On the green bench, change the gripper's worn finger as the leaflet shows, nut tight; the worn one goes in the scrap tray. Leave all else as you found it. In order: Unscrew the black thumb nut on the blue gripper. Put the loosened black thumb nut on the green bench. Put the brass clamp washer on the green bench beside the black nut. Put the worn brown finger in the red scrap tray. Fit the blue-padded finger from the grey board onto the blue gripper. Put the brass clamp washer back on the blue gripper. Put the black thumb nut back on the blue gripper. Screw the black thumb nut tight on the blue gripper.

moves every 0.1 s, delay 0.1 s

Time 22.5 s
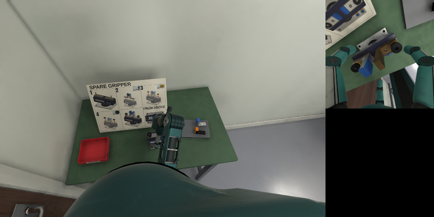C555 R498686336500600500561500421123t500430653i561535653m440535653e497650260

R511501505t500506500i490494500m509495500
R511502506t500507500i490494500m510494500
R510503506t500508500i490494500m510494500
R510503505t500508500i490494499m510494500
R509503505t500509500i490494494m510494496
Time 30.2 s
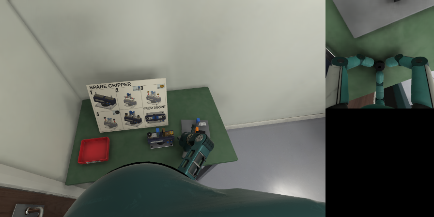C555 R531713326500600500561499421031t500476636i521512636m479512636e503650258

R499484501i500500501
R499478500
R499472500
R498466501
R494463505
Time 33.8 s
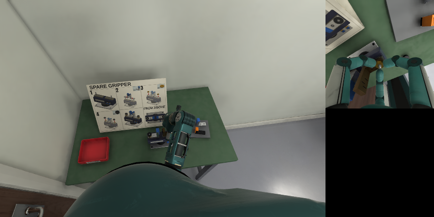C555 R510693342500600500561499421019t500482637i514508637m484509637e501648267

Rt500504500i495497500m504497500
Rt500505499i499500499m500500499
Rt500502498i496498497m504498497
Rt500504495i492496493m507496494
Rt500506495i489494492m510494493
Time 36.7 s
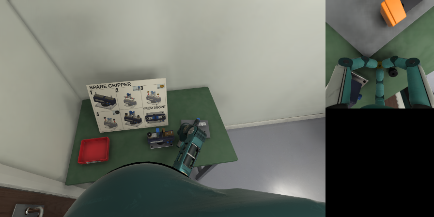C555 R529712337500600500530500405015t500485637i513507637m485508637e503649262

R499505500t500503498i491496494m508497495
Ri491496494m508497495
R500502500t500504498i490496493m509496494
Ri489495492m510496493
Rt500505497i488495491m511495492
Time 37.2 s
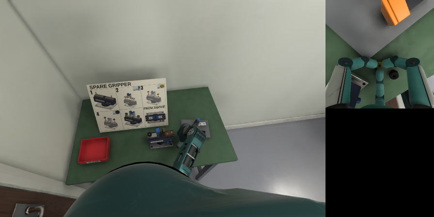C555 R529714338500600501531500405015t500485636i513507637m485509637e503649263

R500500501500500500500i488495491m511495492
Ri488495491m511495492
Ri488495492m511495493
Ri488495491m511495493
Ri488495491m511495492
Ri488495491m511495492
Ri488495491m511495492
Ri488495491m511495492
Ri489495492m511496493
Rt500502499i494498496m505498497
Rt500499500i499500500m501500500
Ri501501500m499501500
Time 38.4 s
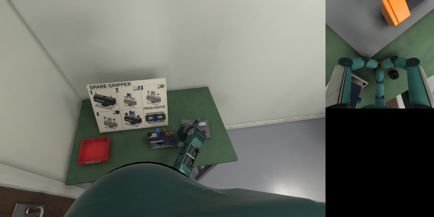C555 R529713337500600501531501405015t500485636i513507637m485509637e503649262

Rt500498500i502501500m498501500
Rt500497500i503502500m497502500
Rt500495500i504502500m496502500
Rt500489501i508505500m493504500
Rt500485501i509505499m492504499
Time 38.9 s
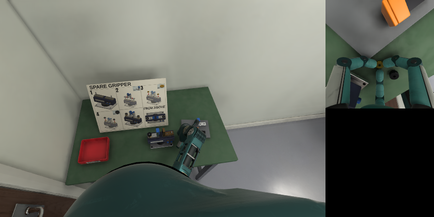C555 R529713337500600501531501405021t500482636i516509637m483510637e503649262

Rt500486501m495503500
Rt500490501
hold
hold
Rt500500501
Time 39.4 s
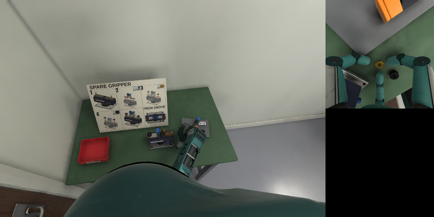C555 R529713337500600501531501405043t500466636i524514637m476514637e503649262

Rt500501501
Rt500502501
R500501499499500500500t500503500
R500498499t500503500
R500495499t500503500
R500488500
R500482500t500502500
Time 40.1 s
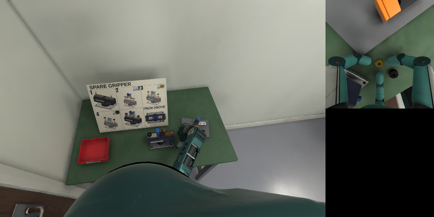C555 R529712337500600500531500405041t500470637i524514637m476514637e503649262

R500473500
R500465500
R497461500
R492460500
R485463501499498500500
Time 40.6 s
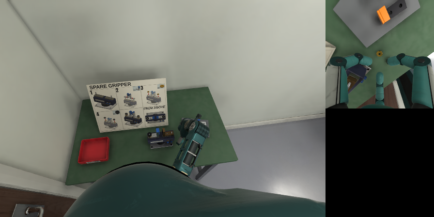C555 R529696337500600501531501405040t500472637i524514637m476514637e503649262

R477467503499494500500
R468473504500490500500
R460480504500487500500
R456485504499486501500
R455487504499486501500
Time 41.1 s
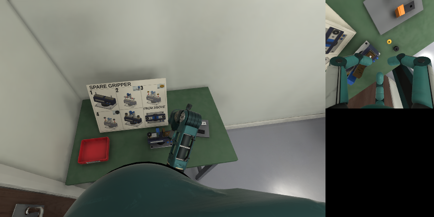C555 R514680338501600500544500410040t500472637i524514637m476514637e501649265

R464495504500488501500
R477506503500490501500
R489513502500494501500
R497516501
R500515501500499500500
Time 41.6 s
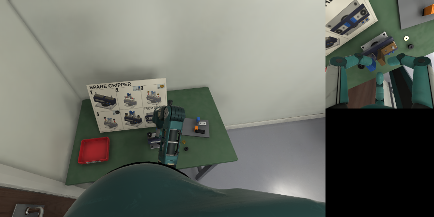C555 R498679340500600500561500421040t500472637i524514637m476514637e498649266

R500513501
R500509500
R500505500
R501503500
hold
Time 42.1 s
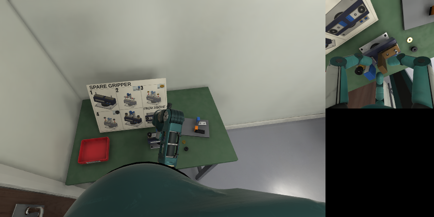C555 R498685340500600500562500421040t500472637i524514637m476514637e498649265

hold
Ri499500500m501500500
Rt500505500i496497500m505497500
hold
Rt500505500i496497500m505497500
Rt500503500i496497500m505497500
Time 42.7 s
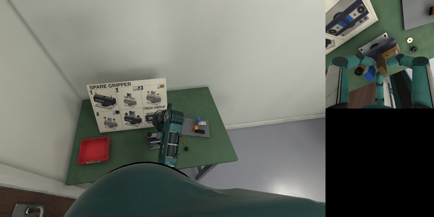C555 R498686340500600500561500421032t500475637i522512637m479512637e498649265

Rt500503500i496497500m505497500
Rt500503500i496497500m505497500
Rt500504500i495497500m505497500
Rt500504500i496497500m505497500
Rt500504499i500500499m500500499
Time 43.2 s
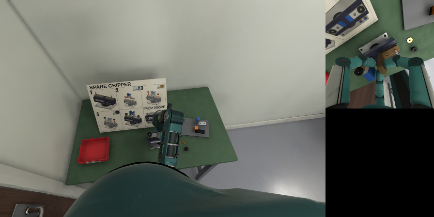C555 R498686340500600500561500421020t500480637i516509637m485508637e498649265

Rt500505500i500500499
Rt500502498i494497496m506496496
Rt500506495i487493492m513493492
Rt500510492i482490487m519489486
Rt500511492i482490486m519489485
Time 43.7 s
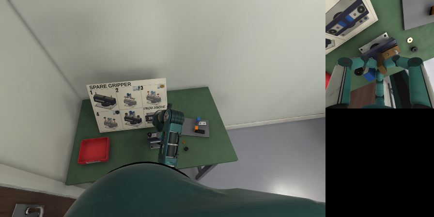C555 R498686340500600500561500421017t500484636i515509637m486508637e498649265

Ri482490486
hold
hold
R500498501
R500496501
R501492501
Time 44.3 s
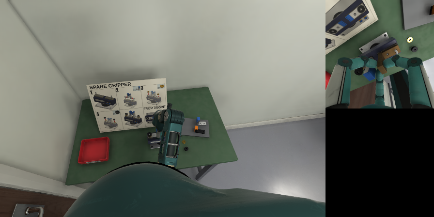C555 R498685340500600499561500421017t500484636i515509637m486508637e498649265

R501488501
R500485501
R499482501
R498475501
R496469500500500500500t500510492i483491488m518491486
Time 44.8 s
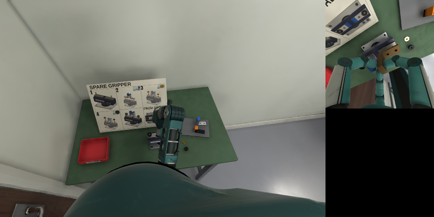C555 R498677341500600500561500421017t500484636i515509637m486508638e498648267

R487466498t500507494i486493491m515492489
R478469494t500508494i485493490m516492488
R469481493500497500500t500509493i484492489m517491486
R462496493500493500500t500511492i482491487m519490484
R457507492499491500500i481491487m519490484
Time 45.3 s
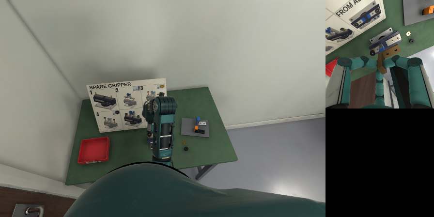C555 R486663338500600501564500423016t500484636i515509637m486508638e496647273

R455513491499491500500i481491487m520490484
R453515491500492501500i481491487m520490484
R453515491500493501500i481491486m520490483
R454515489500493501500i481491487m520490483
R454515489500493501500i481491487m520490483
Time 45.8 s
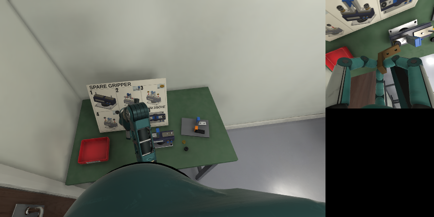C555 R461671333501600500575499434016t500484636i515509637m486508638e489648268

R454515490500493500500i481491487m520490483
R454515492501493501500i481491487m520490483
R454516492501493501500i481491487m520490483
R453516492500493501500i481491487m520490483
R452515491500493501500i481491487m520490483
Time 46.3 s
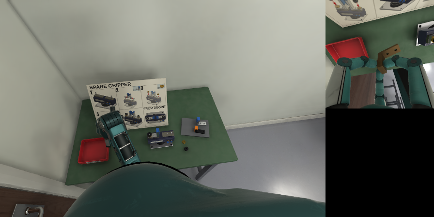C555 R435680328501600500583499445016t500484636i515509637m486508638e482648266

R452514490500493501500i481491487m520490483
R452514490500494501500i481491486m520490482
R453516491500494501500i481491486m520490482
R455516492500493501500i481491486m520490482
R458514493501493501500i481491487m520490483
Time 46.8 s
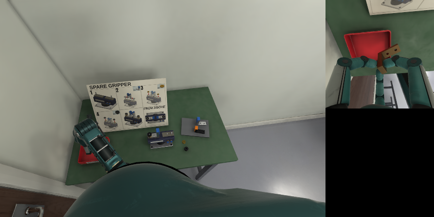C555 R409688322501600499590499456016t500484636i515509637m487508638e472645269

R468510494501495501500i481491487m520491483
R479507496500497501500i481491486m520491482
R489503498i481491486m520491482
Ri481491486m520491482
Ri481491486m520491482
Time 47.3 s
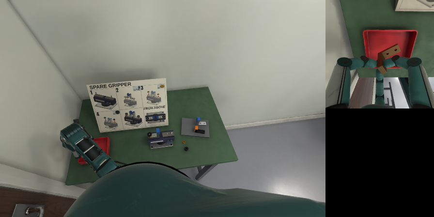C555 R396693320500600500593500462016t500484636i515509637m487508638e463641271

Ri481491486m520491482
Ri481492486m520491482
Ri481492486m520491482
R500500500i481492486m520491482
R500503500i481492486m520491482
R500507500i481492487m520491482
R500515499i481492487m520491482
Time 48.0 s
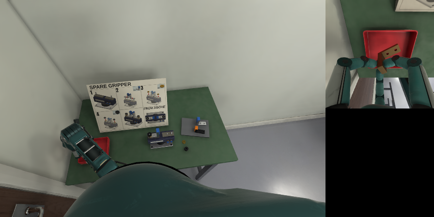C555 R396693320500600500593500462016t500484636i515509637m487508638e463641271

R500521500i481492487m520491482
R500520500i481492487m520491482
R499516500i481492487m520491482
R499511500i481492487m520491482
R500506500i481492487m520491482
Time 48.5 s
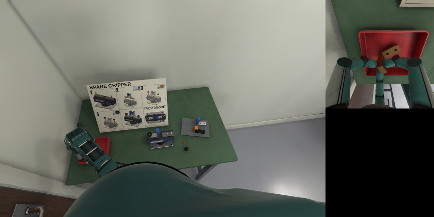C555 R396703320500600500593500462016t500484636i515509637m487508638e463641271

R501502500i481492487m520491482
Ri481492486m520491482
Ri481492486m520491482
Ri481492486m520491482
Rt500509494i485494490m516493487
